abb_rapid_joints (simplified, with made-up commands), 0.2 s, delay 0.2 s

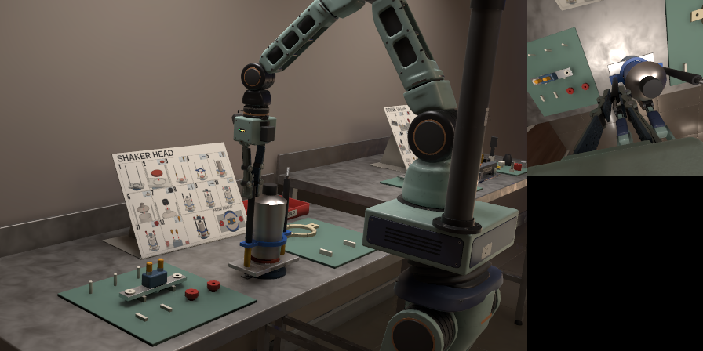R joints 2 27 12 110 -7 44 14, 482 58 228, 0 0 -100, -1 -100 0, 17. Torso joints 442. Base. Camera -506 1276 619, 60 -77 -22, -78 -63 7
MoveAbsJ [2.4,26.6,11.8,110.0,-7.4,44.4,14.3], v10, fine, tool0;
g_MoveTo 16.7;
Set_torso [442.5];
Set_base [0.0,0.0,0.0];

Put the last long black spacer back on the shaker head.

g_MoveTo 33.9;
Set_base [0.0,-0.1,0.0];
